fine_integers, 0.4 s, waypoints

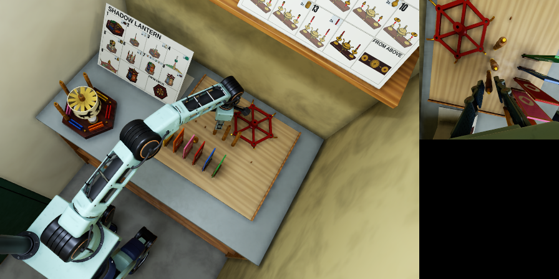R 677 -158 141, -1 0 -100, -87 -49 0, 30. Base. Camera 156 -275 1321, 34 9 -93, 53 -84 12
67693,-15781,14093,27137,-15794,-88,2956,0,0,0

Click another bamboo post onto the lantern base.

67704,-15770,14148,27135,-15795,-74,0,-1,-12,0
